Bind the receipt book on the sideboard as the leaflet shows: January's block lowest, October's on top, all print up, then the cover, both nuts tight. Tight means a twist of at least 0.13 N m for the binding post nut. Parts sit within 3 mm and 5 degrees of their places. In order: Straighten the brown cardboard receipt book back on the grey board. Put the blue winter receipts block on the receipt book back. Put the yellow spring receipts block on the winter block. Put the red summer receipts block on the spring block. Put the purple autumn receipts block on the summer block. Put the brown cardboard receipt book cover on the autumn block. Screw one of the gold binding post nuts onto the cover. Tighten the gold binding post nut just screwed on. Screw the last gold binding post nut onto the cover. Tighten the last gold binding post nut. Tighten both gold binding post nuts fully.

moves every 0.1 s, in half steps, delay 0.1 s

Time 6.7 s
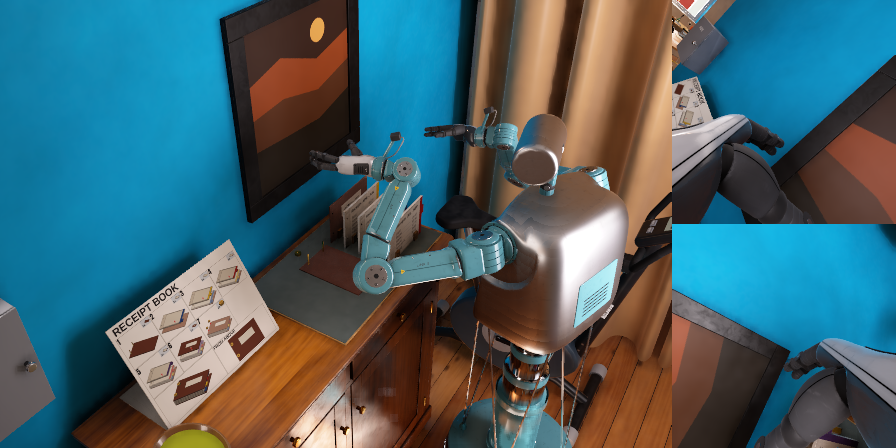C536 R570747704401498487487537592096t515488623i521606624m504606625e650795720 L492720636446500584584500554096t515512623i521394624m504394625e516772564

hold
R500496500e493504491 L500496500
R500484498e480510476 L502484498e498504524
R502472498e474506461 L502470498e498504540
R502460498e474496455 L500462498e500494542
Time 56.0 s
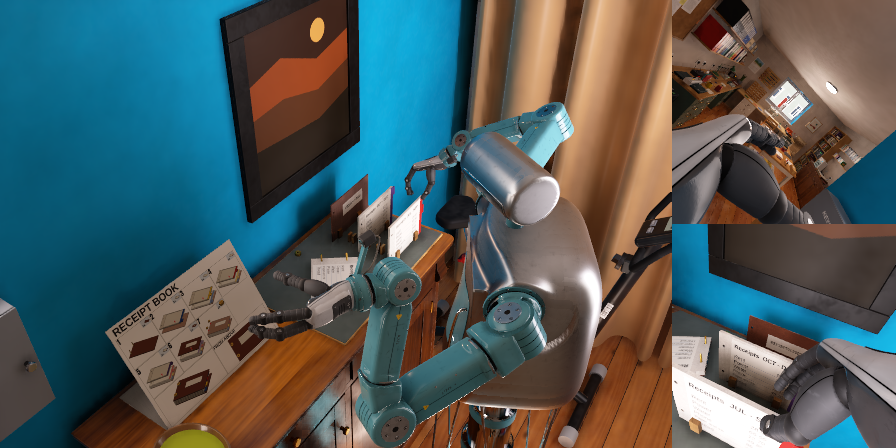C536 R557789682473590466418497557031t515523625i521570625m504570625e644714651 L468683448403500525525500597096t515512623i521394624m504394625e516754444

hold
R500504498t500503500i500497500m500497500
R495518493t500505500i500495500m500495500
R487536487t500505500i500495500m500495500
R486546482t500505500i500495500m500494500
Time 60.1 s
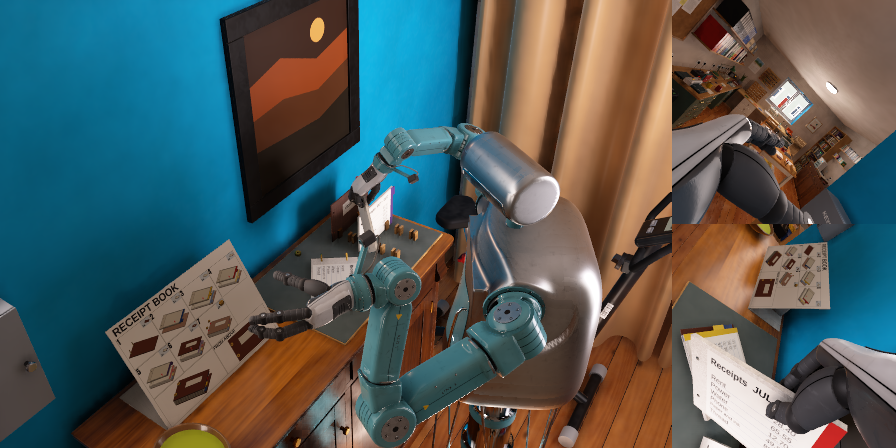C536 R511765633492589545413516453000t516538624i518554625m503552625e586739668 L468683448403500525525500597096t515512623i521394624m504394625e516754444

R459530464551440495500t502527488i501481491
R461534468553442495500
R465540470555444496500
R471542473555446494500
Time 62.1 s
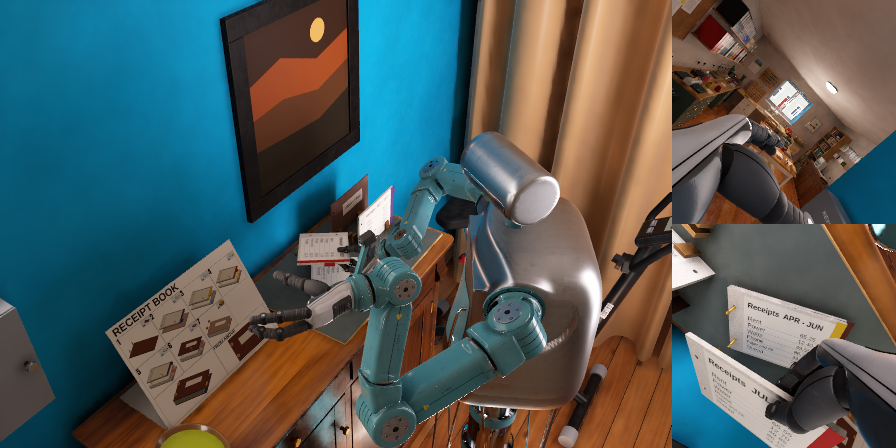C536 R496797618410497543491599489001t516537624i521553625m503552625e570759659 L468683448403500525525500597096t515512623i521394624m504394625e516754444

Rt500528487m501492496
hold
R502504500502500500500
R514526501504500500500
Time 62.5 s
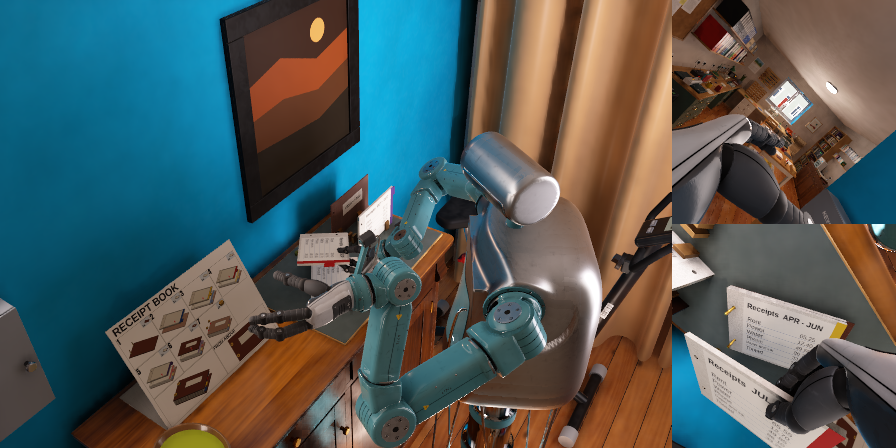C536 R496797618410497543491599490001t516537624i521553625m503553625e570759659 L468683448403500525525500597096t515512623i521394624m504394625e516754444

R526548503508500501500
R528556503508498501500e509518495
R524552502506498501500
R520546502504500500500
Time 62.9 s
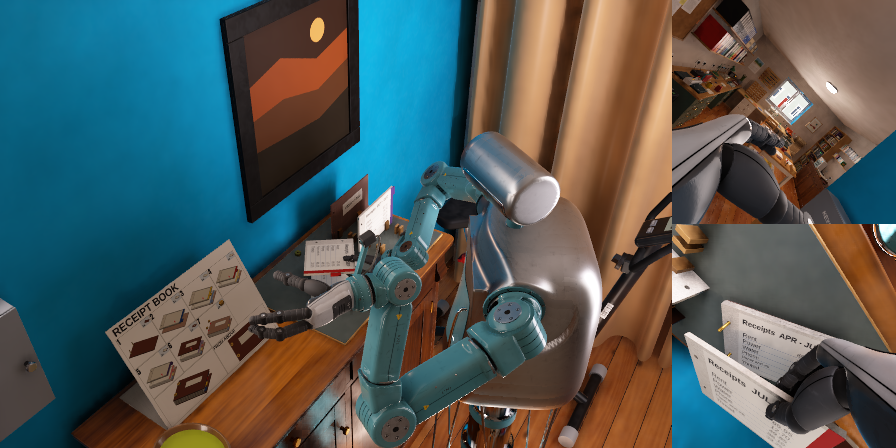C536 R501808618409494542491599494001t516537624i521553625m503553625e572763658 L468683448403500525525500597096t515512623i521394624m504394625e516754443

R516538500504500500500
R510528499
R506518501502500500500
hold
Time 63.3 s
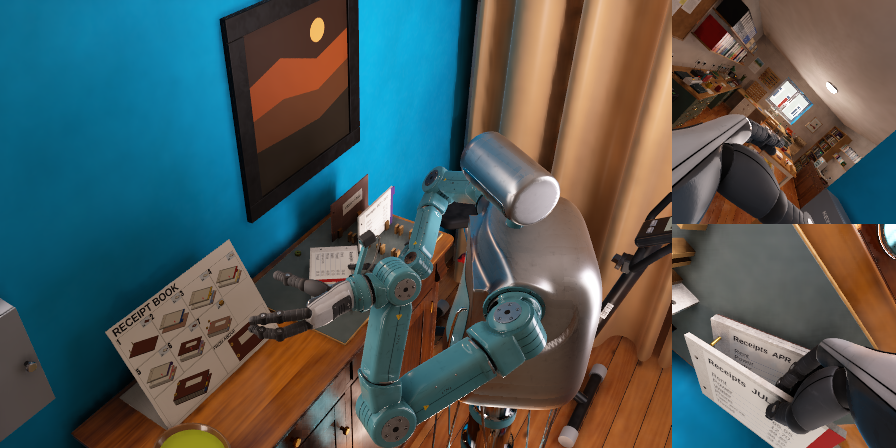C536 R504814618409494542491600496001t516537624i521553625m503553625e572766656 L468683448403500525525500597096t515512623i521394624m504394625e516754443

R500502500
hold
hold
R500502500
R500506500498498502500
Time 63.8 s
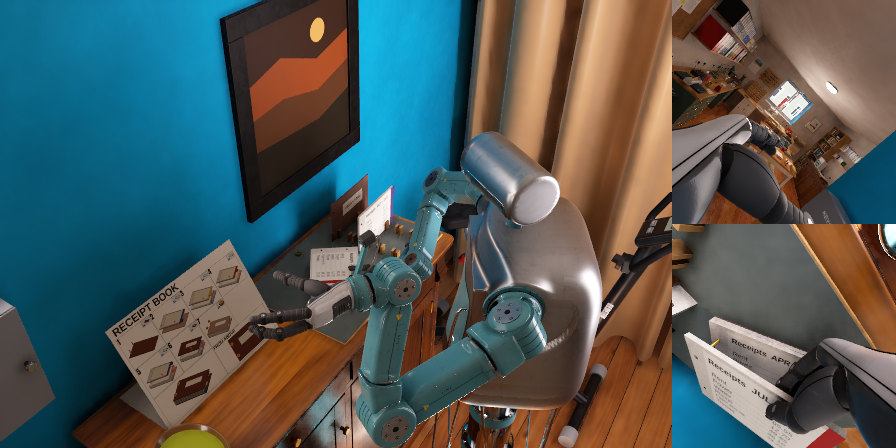C536 R504815618409494542491600496001t516537624i521553625m503553625e572766656 L468683448403500525525500597096t515512623i521394624m504394625e516754443

R500508500
R500508500
R500508500
R500508500
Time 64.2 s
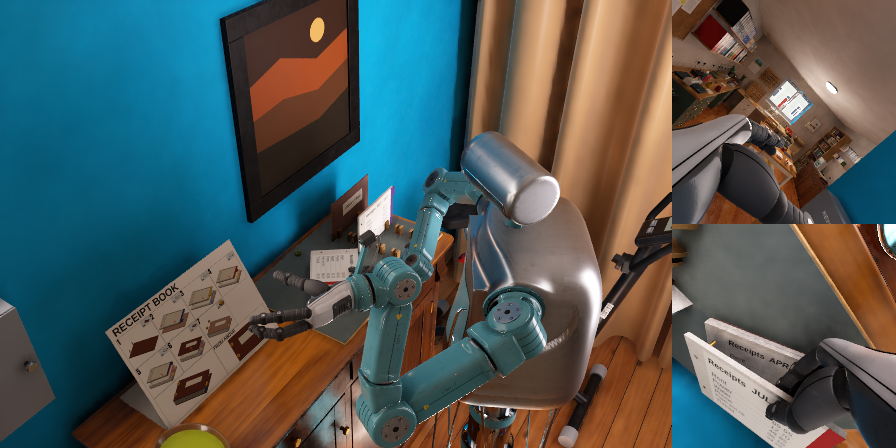C536 R504817618409494541491599495001t516537624i521553625m503553625e573767656 L468683448403500525525500597096t515512623i521394624m504394625e516754443

R500506500498500498500
R500504500494500495500
R500502502495498493500
R500500502497498494500
